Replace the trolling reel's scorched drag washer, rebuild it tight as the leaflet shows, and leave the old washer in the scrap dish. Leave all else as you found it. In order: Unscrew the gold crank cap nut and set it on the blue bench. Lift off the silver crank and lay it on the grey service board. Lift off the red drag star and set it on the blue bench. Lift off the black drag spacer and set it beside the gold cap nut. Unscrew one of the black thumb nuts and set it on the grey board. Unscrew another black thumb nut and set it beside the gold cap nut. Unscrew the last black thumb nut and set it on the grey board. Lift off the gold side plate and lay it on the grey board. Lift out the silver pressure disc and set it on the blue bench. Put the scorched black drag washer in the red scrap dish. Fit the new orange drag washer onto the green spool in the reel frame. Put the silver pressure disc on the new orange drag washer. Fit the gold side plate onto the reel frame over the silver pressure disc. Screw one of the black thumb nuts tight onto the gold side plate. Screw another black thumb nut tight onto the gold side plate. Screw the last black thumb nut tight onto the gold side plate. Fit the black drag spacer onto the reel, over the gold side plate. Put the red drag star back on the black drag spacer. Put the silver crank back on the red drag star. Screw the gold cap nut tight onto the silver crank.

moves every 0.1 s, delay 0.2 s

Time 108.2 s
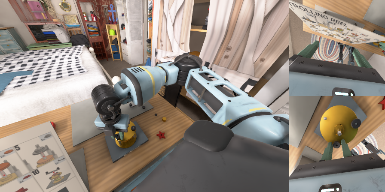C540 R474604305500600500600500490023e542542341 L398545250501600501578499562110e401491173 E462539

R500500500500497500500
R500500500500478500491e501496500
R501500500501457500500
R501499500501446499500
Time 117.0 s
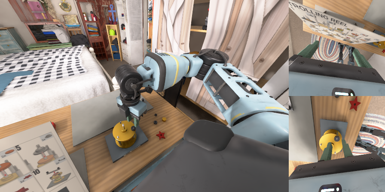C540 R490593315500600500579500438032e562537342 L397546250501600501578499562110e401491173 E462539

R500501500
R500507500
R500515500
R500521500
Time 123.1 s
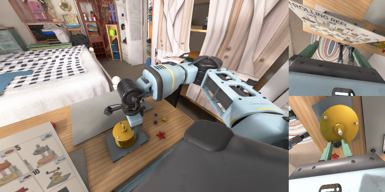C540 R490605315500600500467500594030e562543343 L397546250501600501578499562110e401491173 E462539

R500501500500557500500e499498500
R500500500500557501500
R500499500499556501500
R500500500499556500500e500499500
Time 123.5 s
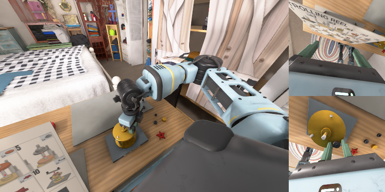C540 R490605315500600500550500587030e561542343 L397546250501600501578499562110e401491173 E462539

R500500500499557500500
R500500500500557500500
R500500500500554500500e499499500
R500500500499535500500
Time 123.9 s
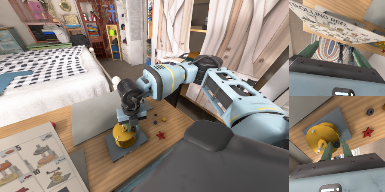C540 R490605315500600500598500520030e562542343 L397546250501600501578499562110e401491173 E462539

R500500500499513500486
R500500500500502500500
hold
hold
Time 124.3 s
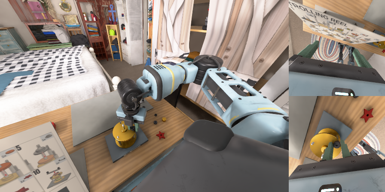C540 R490605315500600500597500478022e562542343 L397546250501600501578499562110e401491173 E462539

R500500500500497500500
R500500500500478500492
R500500500501456500500
R500500500501446500500e500498500
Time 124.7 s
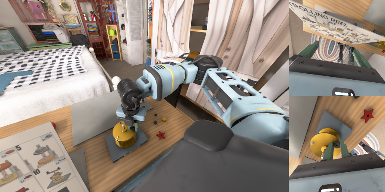C540 R490605315500600500599500484022e561542343 L397546250501600501578499562110e401491173 E462539

R501500500501444500500
R501500500501443499500
R501500500501444499500
R501500500501443500500e500500500
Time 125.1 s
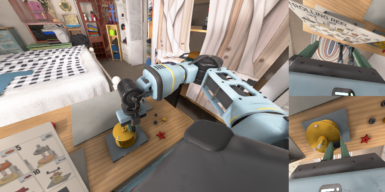C540 R490605315499600500580501560022e562542343 L397546250501600501578499562110e401491173 E462539

R501500500501444500500
R501500500501444499500e499498500
R501500500501443499500
R501500500501443500500
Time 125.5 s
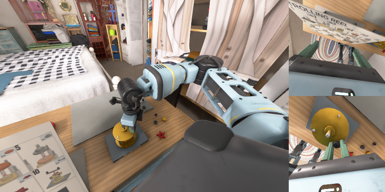C540 R490604315499600499508501600022e562543343 L398546250501600501578499562110e401491173 E462539

R501500501502444500500e501498500
R501500501502444500500
R501500501501444500500
R501500501501444500500
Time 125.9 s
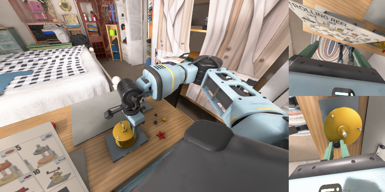C540 R490605315500600499438500578022e562543343 L397546250501600501578499562110e401491173 E462539

R501500501501443500500e500500500
R501500501502443500500
R500500501502444500500
R500500501501444500500e500499500
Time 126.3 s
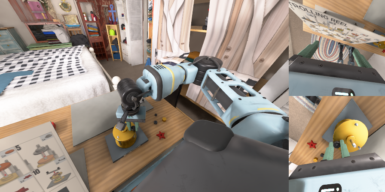C540 R490605315500600499400500493022e562543343 L397546250501600501578499562110e401491173 E462539

R500500501501443500500
R500500501501443500500
R500500501501444500500e501498500
R500500501501445500500
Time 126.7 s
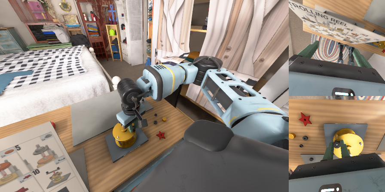C540 R490605315500600500439499420022e562543343 L397546250501600501578499562110e401491173 E462539

R500500501501462500500
R500500501501485500500
hold
hold
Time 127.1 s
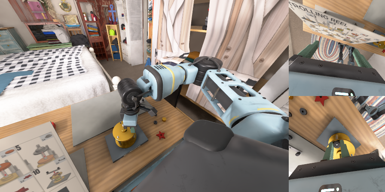C540 R490605315500600499500499400022e562544343 L397546250501600501578499562110e401491173 E462539

R500500500501524500514
R500500500501548500509e499498500
R500500500500556500500
R500500500500556500500
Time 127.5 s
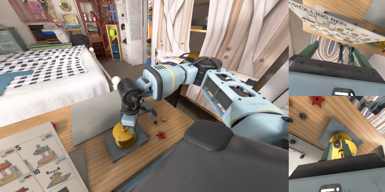C540 R490605315500600499487499401030e562544343 L397546250501600501578499562110e401491173 E462539

R500500500499557500500e500498500
R500500500499557501500
R500500500500557501500
R500500500500556500500e499499500
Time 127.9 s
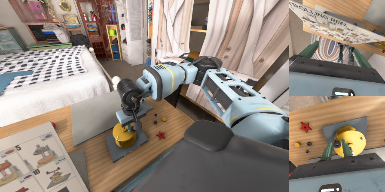C540 R490605315500600500411500454031e561543343 L397546250501600501578499562110e401491173 E462539

R499500500499556500500
R499500500499557501500
R500500500499557500500e500498500
R501500500500556500500
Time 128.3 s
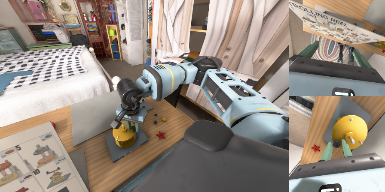C540 R490605315500600500407500537031e561543343 L397546250501600501578499562110e401491173 E462539

R500500500500556500500
R500500500499556500500e500500500
R500500500499557501500
R500500500500556501500e502496500
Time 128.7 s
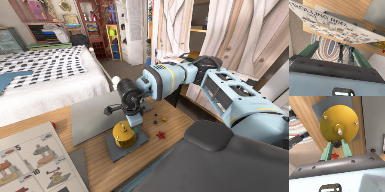C540 R490605315500600500467500594031e561543343 L397546250501600501578499562110e401491173 E462539

R500500500500556500500
R500500500499557500500
R500500500499557500500
R501500500499556500500e501499500
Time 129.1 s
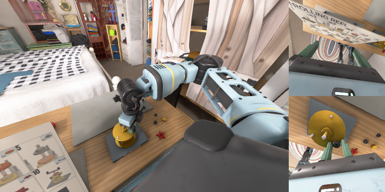C540 R490605315500600500549500587031e561542343 L397546250501600501578499562110e401491173 E462539

R500500500500556500500
R500500500500556500500e500496500
R500500499499554500500
R500500500499535500500
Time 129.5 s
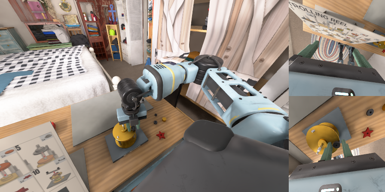C540 R490605315500600500598500520031e562542343 L397546250501600501578499562110e401491173 E462539

R500500500500513500486
hold
R500500500500500500500
hold
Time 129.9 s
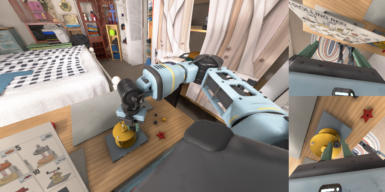C540 R490605315500600500598500478023e562542343 L397546250501600501578499562110e401491173 E462539

R500500500500497500500
R500500500500478500491
R500500500500457500500
R501500500501446500500e501499500
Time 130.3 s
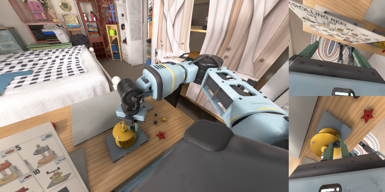C540 R490605315500600500599500484022e561542343 L397546250501600501578499562110e401491173 E462539

R501500500501444500500
R501500500501444500500
R501500500501443499500e499499500
R501500500501443499500
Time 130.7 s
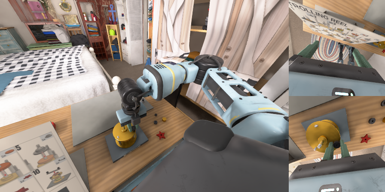C540 R490605315499600500586501551022e562542343 L397546250501600501578499562110e401491173 E462539

R501500500501444500500
R501500500501444500500e500500500
R501500500502443500500
R501500500502443500500
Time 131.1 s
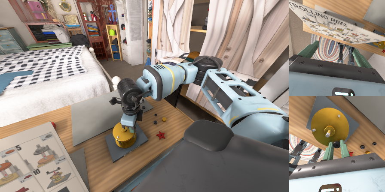C540 R490605315499600499508501600022e562543343 L397546250501600501578499562110e401491173 E462539

R501500500502443499500e498499500
R501500501501443499500
R501500501501444500500
R501500501501444500500e501499500
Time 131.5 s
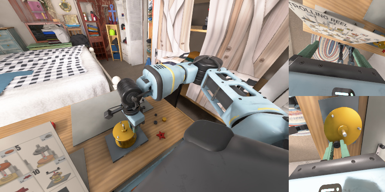C540 R490604315500600500429500571022e562543343 L397546250501600501578499562110e401491173 E462539

R501500501501444500500
R501500501501443500500
R501500501501443500500e501499500
R500500501501444500500
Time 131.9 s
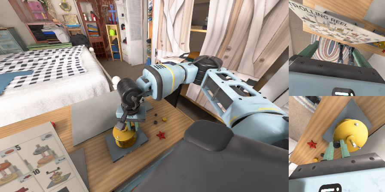C540 R490604315500600499400500494022e562543343 L397546250501600501578499562110e401491173 E462539

R500500501501444500500
R500500501501443500500e500499500
R500500501501443500500
R500500501501445500500
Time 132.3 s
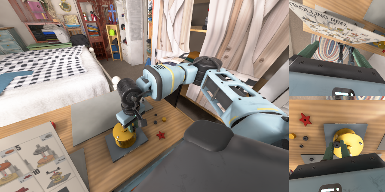C540 R490605315500600499439499421022e561544343 L397546250501600501578499562110e401491173 E462539

R500500501501463501500
R500500500501485501500
hold
hold
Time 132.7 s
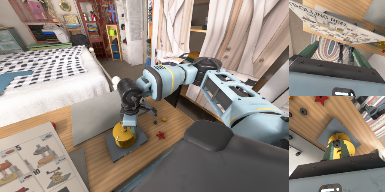C540 R490605315500600499500499400022e562544343 L397546250501600501578499562110e401491173 E462539

R500500500501524500515e499496500
R500500500500548500508
R500500500500556500500
R500500501500556500500e500498500
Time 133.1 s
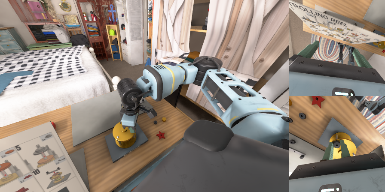C540 R490605315500600500476500403030e562544343 L397546250501600501578499562110e401491173 E462539

R500500500500556500500
R500499500500557500500
R500500500499557501500e502500500
R500500500499556501500
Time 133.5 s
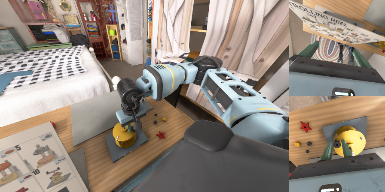C540 R490605315500600500411500454030e561543343 L397546250501600501578499562110e401491173 E462539

R500500500499556500500
R500500500500557500500e499498500
R500500500500557500500
R500500500499556501500
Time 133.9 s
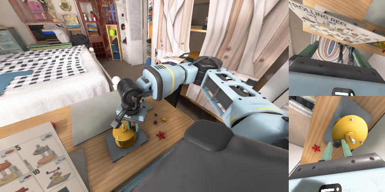C540 R490605315500600500407500537030e562544343 L397546250501600501578499562110e401491173 E462539

R500500500499556501500e499498499
R500500500500556500500
R500500500500556500500
R500501500499556500500e500499500
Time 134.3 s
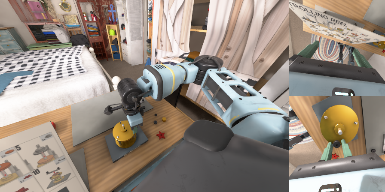C540 R490604315499600500467500594030e562543343 L397546250501600501578499562110e401491173 E462539

R500500500499557500500
R500500500500557500500
R500500500500556500500e499498500
R500500500499556501500
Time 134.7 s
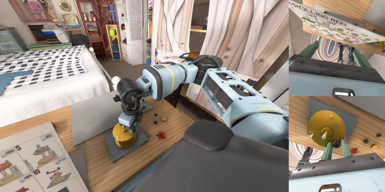C540 R490605315500600500540500592030e561542343 L397546250501600501578499562110e401491173 E462539

R500500500499557501500
R500500500499556500500e500499500
R500500500500554500500
R500500500500535500500
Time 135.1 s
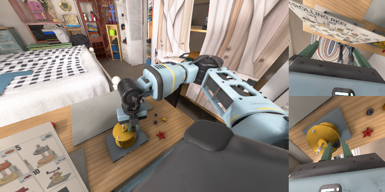C540 R490605315499600500595501530030e562542343 L397546250501600501578499562110e401491173 E462539

R500500500500513500487
R500500500
hold
hold
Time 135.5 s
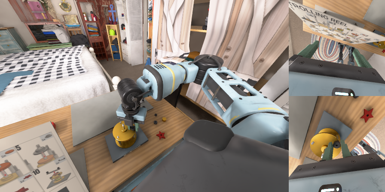C540 R490605315499600500598501478023e562542343 L397546250501600501578499562110e401491173 E462539

R500500500500497500491
R500499500500479500500
R500499500500457499500e499499500
R501499500501446499500
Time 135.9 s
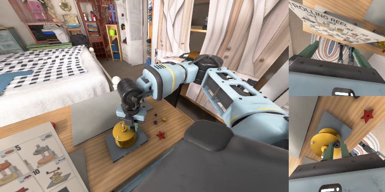C540 R490605315499600500599501484022e562542343 L397546250501600501578499562110e401491173 E462539

R501499500501444500500e499498499
R501499500501443500500
R501499500501443499500
R501499500501443499500
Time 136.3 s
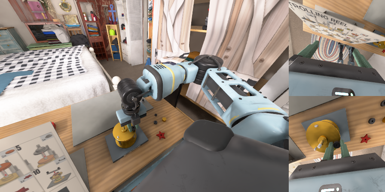C540 R490605315499600500580501560022e562542343 L397546250501600501578499562110e401491173 E462539

R501499500501444500500e501497500
R501498500501444500500
R501498500502444499500
R501498500502443499500
